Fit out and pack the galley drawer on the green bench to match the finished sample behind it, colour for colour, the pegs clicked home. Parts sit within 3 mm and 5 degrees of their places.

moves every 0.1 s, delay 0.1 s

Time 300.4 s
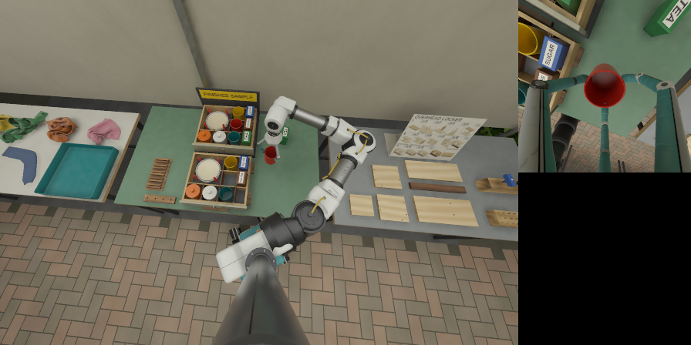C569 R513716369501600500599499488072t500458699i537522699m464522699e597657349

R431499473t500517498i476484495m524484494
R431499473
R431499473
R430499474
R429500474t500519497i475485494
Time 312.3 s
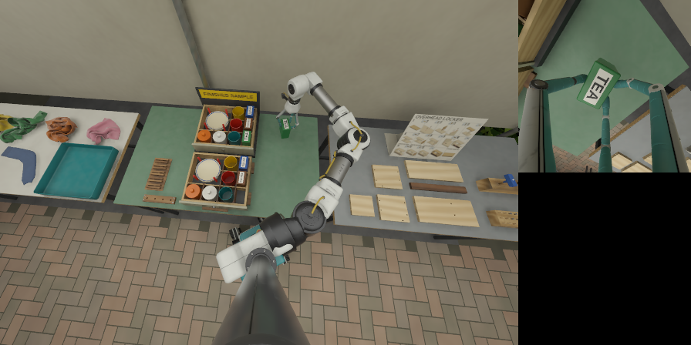C569 R543721421500600500599500517045t500457698i518513696m482514697e595657350

R464475453499451500500
R460486447499453500500
R457494443499456500500e504497497
R456498442499457500500e500497500
R455500441498458500500
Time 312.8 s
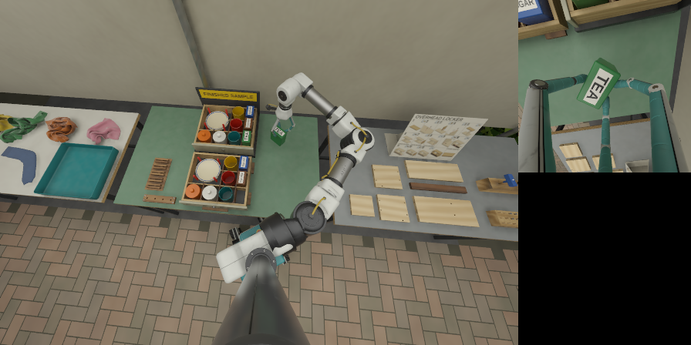C569 R528713402501600501567499574045t500457698i518513697m482514697e597654348

R455500441498458500500
R456501442498458500500
R457501442499458500500
R457501442499458500500
R457500442499458500500
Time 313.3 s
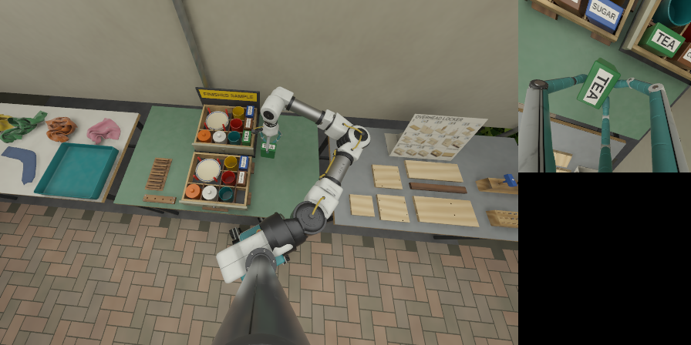C569 R510713378501600501514499599045t500457698i518513697m482514697e594654351

R457499442498458500500
R456499442498458499500e463499521
R457500441498458499500
R456501440499459500500
R455501440499459500500
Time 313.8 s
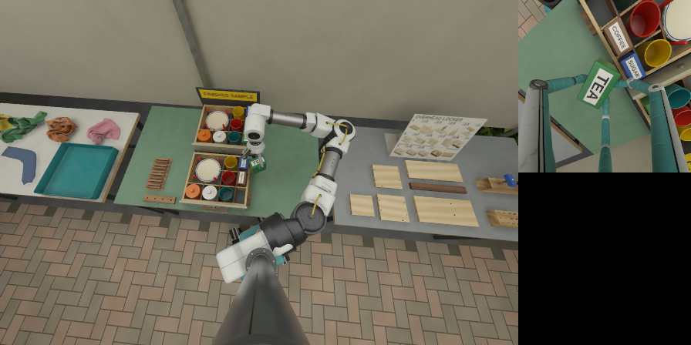C569 R493713355502600500457501590046t500457698i518513697m482514697e581655359

R454500440499459500500
R454500441499461500500
R456503442498462500500e431500515
R460506444498464500500
R466510450498464500500
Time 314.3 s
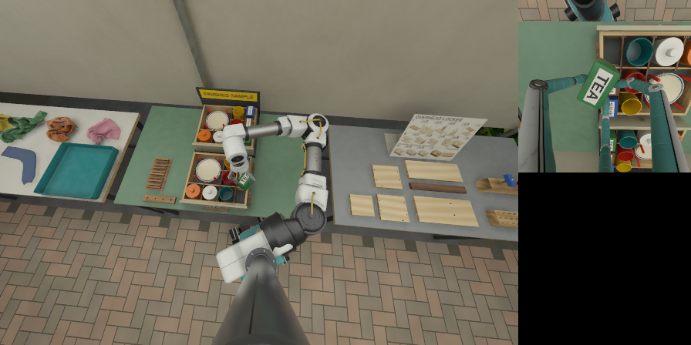C569 R475714331502600500416501554046t500457698i518513697m482514697e557656367

R473514461499464500500
R482519475499469500500t500535491i501478496m499477496
R490524488499478501500
R496527497499488501500
R500529501
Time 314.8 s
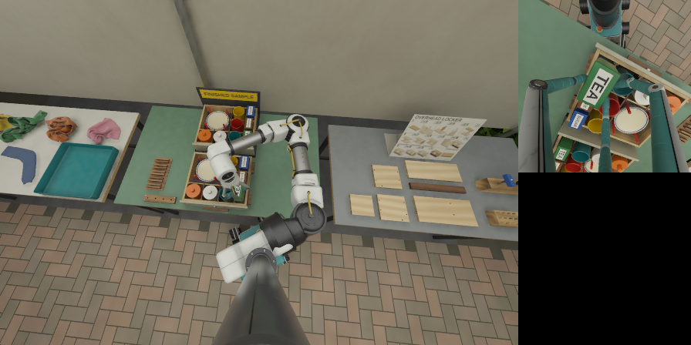C568 R467721318502600500401502514046t500457698i518513697m482514697e538659370

R501524502
hold
R501507501500500500500
hold
hold
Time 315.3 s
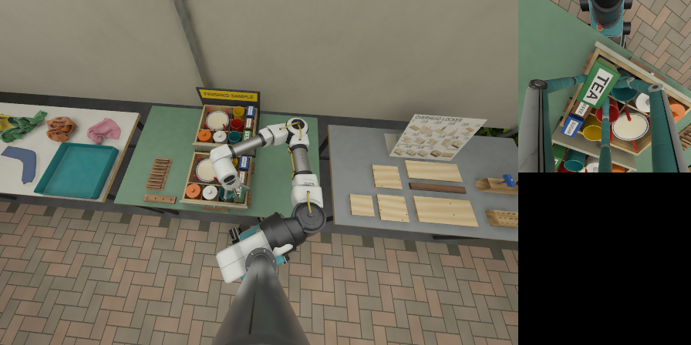C569 R466728318502600500401502511046t500457698i518513697m482514697e539664369

hold
hold
hold
R501500502
R502500502
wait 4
R501503502
R501507502
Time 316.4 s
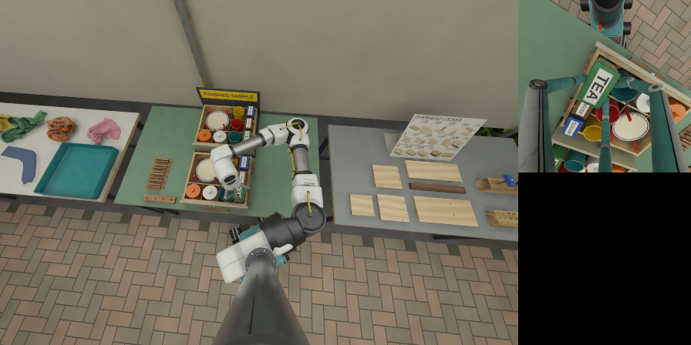C569 R467728318502600500401502511046t500457698i518513697m482514697e540664369

R501512502
R501514501
R501511501
hold
hold
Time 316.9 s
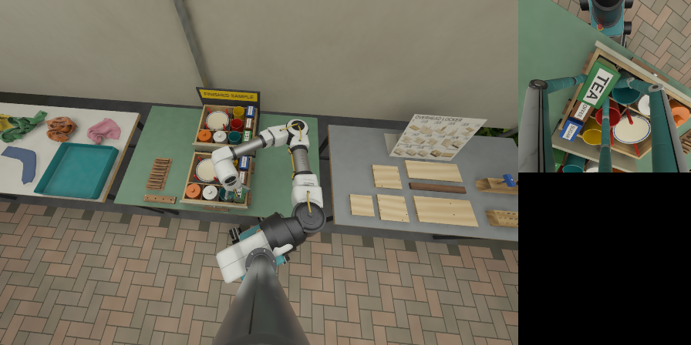C569 R467732318502600500401502511046t500457698i518513697m482514697e540666369

hold
hold
R501505502
R501510502
R500517502
R500522501
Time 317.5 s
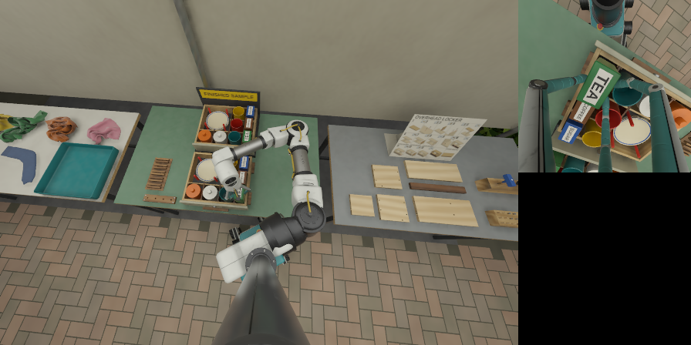C569 R467735319502600500401502511046t500457698i518513697m482514697e540667369

R500525501
R500525501
R500521501
R500516501
R500510501
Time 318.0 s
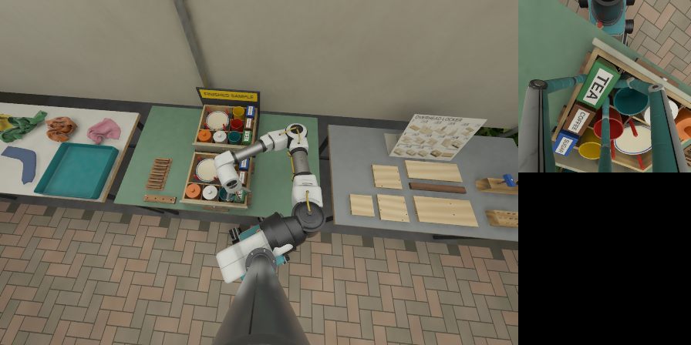C569 R467744319502600500401502511046t500457698i518513697m482513697e541672368

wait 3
R501501501t500527494i497490498m503489498
Rt500509499i500494500m500494500
Rt500499500i501500500m499500500
Rt500498500i502499500
R500498501t500498500i503500500m498500500
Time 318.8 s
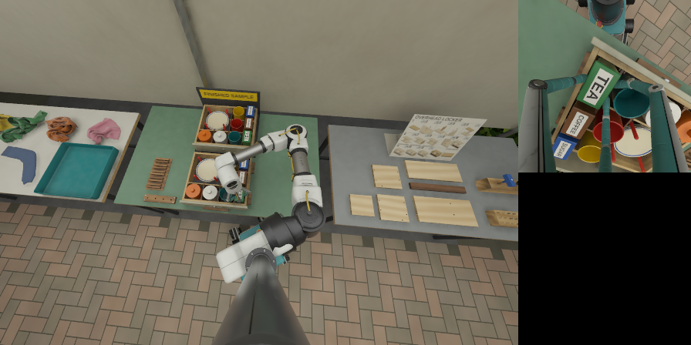C569 R467746319501600500401501511048t500455698i518515697m482515697e541673367

R500493501t500498500i503500500m497500500
R500481501t500495501i508503501m491503501
R501468501t500498500i509503501m490503501
R501453501t500494501i516507502m484507502
R501442501t500490501i518509502m483509502
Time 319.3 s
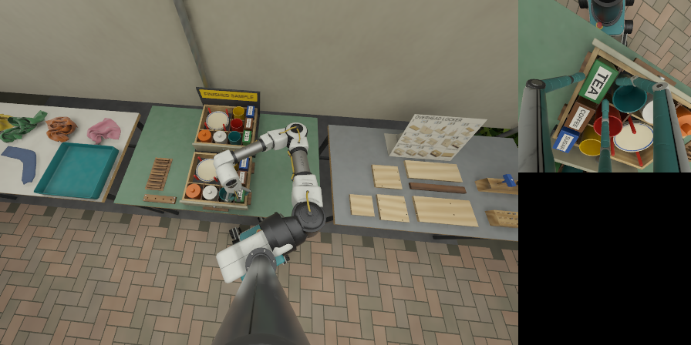C569 R467737318501600500401501511069t500449699i530519698m469519698e540669368

R500435501t500485501i519510501m482510501
R500435501t500484500i517509500m483509500
R500443501t500487500i514507500m486507500
R501454502t500494500
R502471502t500499500i504502500
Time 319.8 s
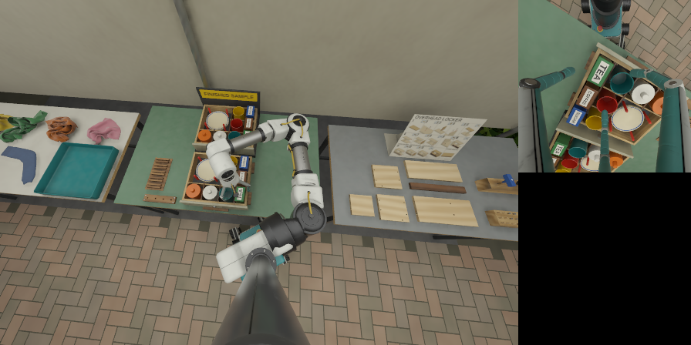C569 R466714318501600500401501511120t500428700i555532700m445532700e538658370

Rt500503500
R501496501500499500500t500504500
Rt500504500
Rt500503500
hold
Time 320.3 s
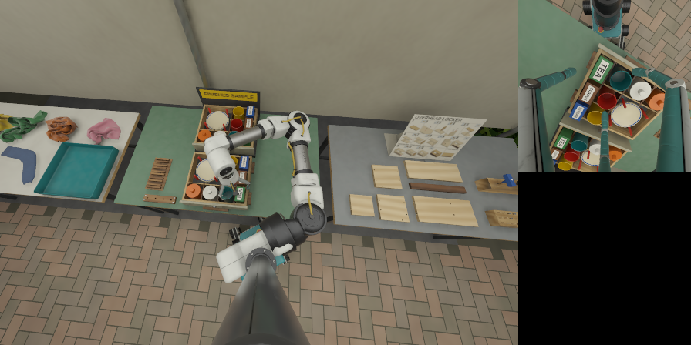C569 R467709318501600500401501510120t500433700i557533699m443533700e537654370

hold
hold
hold
hold
hold
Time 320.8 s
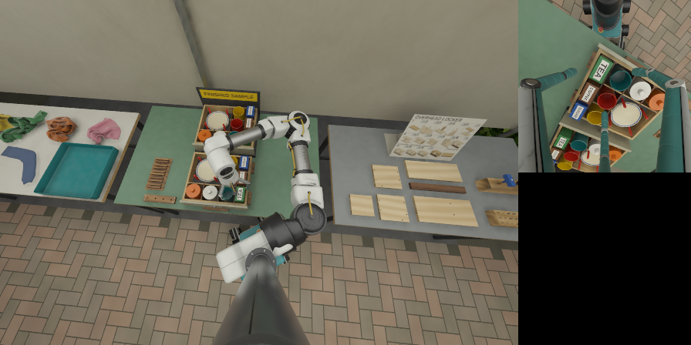C569 R467709318501600500401501510119t500433700i557533699m443533700e537654370

hold
hold
hold
hold
hold
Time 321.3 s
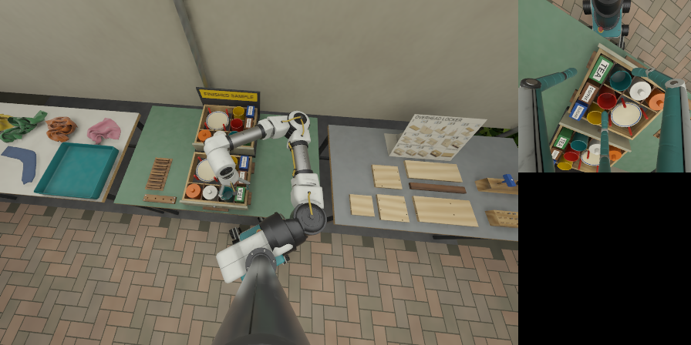C569 R467709318501600500401501510119t500433700i557533699m443533700e537654370

done
